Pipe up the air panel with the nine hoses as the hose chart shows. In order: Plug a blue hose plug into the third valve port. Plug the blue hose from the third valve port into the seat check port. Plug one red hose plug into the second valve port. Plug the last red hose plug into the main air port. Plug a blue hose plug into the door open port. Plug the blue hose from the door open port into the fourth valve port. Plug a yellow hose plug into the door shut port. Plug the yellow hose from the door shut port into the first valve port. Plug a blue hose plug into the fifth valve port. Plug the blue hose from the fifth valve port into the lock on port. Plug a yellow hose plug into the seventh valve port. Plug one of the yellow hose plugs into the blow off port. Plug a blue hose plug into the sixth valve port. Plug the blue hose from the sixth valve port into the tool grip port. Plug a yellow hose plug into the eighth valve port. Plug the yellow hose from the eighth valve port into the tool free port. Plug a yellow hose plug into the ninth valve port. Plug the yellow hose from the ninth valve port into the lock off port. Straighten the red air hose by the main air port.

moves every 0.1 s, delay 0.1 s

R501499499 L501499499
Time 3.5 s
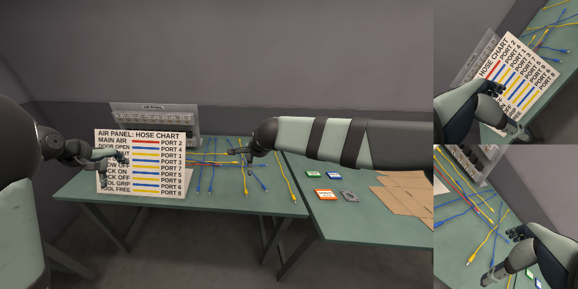C534 R532592351500600500510500600080t513490603i518589604m503589605r489590602e565520271 L421583329500600500490500400081t513510603i518411604m503411605r489410602e462511263

hold
Ri501500500r500491501
Rm501500500r500464495
Ri502500500m502500500r502446473
Rr502455456
Rr502477459
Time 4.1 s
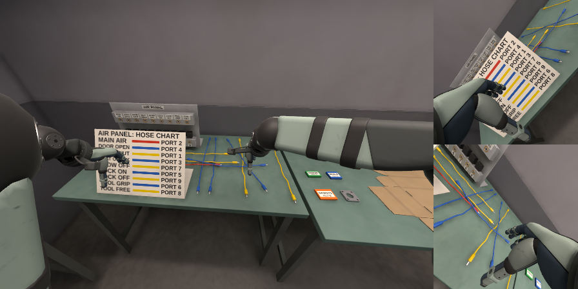C534 R532592351500600500510500600080t513490603i519589604m504589605r489556598e565520271 L421583329500600500490500400081t513510603i518411604m503411605r489410602e462511263

hold
Rr500500493
Rr500500497
R500498499 L500498498
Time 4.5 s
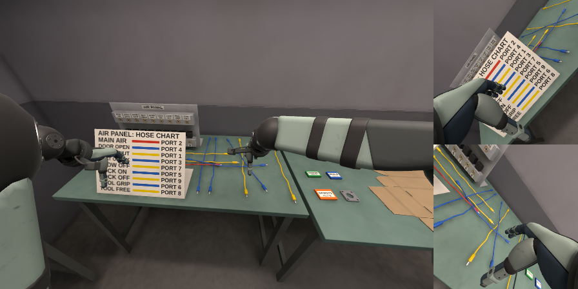C534 R532592351500600500510500600080t513489603i520589604m505589605r491533557e565520271 L421583329500600500490500400081t513510603i518411604m503411605r489410602e462511263

R500494498e499495501 L500494498e499495501
R500488498e500489502 L500487499e500488502
R500482499e500483502 L500482499e500482502
R501478499e499480501 L501478499e500480501
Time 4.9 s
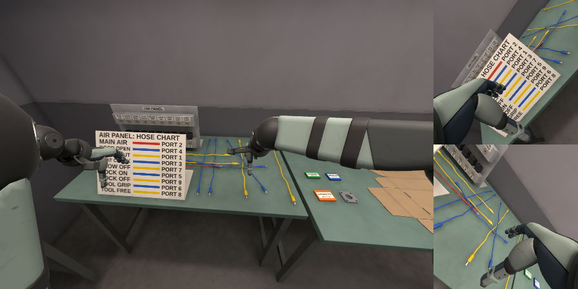C534 R531592351500600500510500600080t513489603i520589604m505589605r491533556e565521270 L421583329500600500490500400081t513510603i518411604m503411605r489410602e462511263

R501473499e499478499 L501473499e500478499
R501473498e499478500 L501472499e500478499
R500476498e500479501 L500476498e500479501
R500478499e500480502 L500478499e500479502
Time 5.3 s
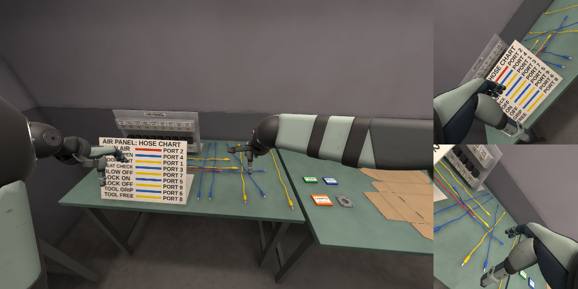C534 R531591350500600500510500600080t513489603i520589604m505589605r491533556e565520270 L421581329500600500490500400081t513510603i518411604m503411605r489410602e462510262

R500478500e499480502 L500479499e500479502
R501478499e499479501 L501478499e500479501
R501479499e500479501 L501479499e500479501
R501479498e500480502 L501478498e500479502
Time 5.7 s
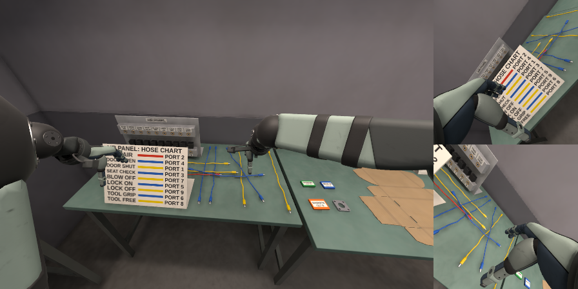C534 R531591351500600500510500600080t513489603i520589604m505589605r491533556e565520270 L421581329500600500490500400081t513510603i518411604m503411605r489410602e462510262

R500478498e500480502 L500478498e500479502
R500477499e499479501 L500478499e500479502
R501478499e499480501 L500478499e499479502
R501478499e499480501 L501478499e500479501
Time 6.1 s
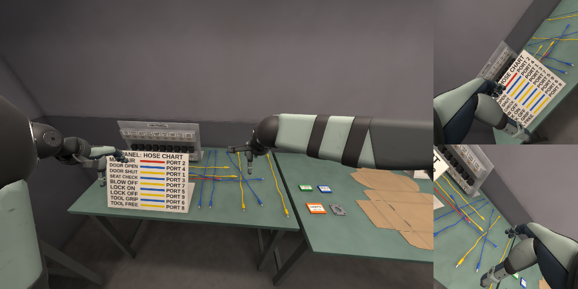C534 R531591351500600500510500600080t513489603i520589604m505589605r491533556e565521270 L421581329500600500490500400081t513510603i518411604m503411605r489410602e462511262

R501478499e500480501 L501477499e500479501
R500479499e500480502 L501479498e500479502
R500478498e500479502 L500478498e500479502
R500479498e500480502 L500479499e499479502
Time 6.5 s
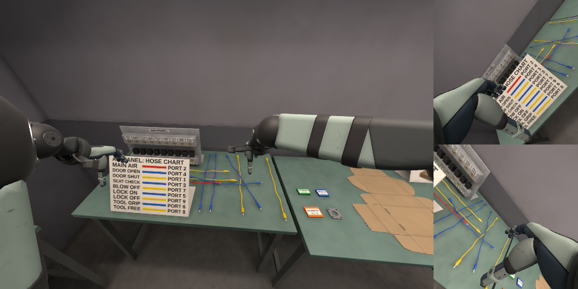C534 R531591351500600500510500600080t513489603i520589604m505589605r491533556e565521270 L421582329500600500490500400081t513510603i518411604m503411605r489410602e462511262

R501483499e500481503 L500482499e499480503
R501489499e500486504 L501488499e500485504
hold
hold
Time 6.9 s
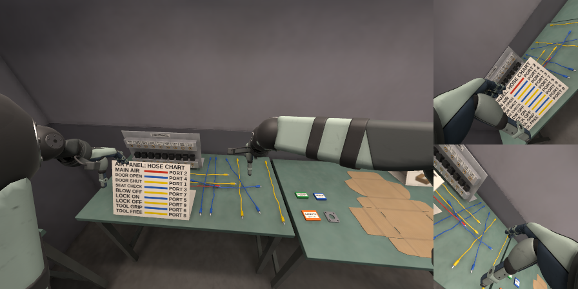C534 R531593351500600500510500600080t513489603i520589604m505589605r491533556e565520271 L421583329500600500490500400081t513510603i518411604m503411605r489410602e462511263

hold
L500498498
R500498498
hold
